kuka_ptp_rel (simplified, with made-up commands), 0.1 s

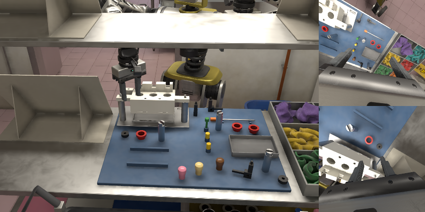R joints 116 5 -121 60 -53 81 -17, 539 -44 1064, 0 0 -100, 88 -48 0, 48. L joints 137 60 -98 106 -57 114 -95, 340 281 1224, 0 0 -100, -55 83 0, 110. Torso joints 430. Base. Camera 1380 448 1637, -77 -35 -54, -40 91 -2

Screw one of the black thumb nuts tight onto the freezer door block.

R: PTP_REL {A1 -0.17, A2 -0.43, A3 -0.42, A4 -1.24, A5 0.42, A6 0.22, A7 3.37}
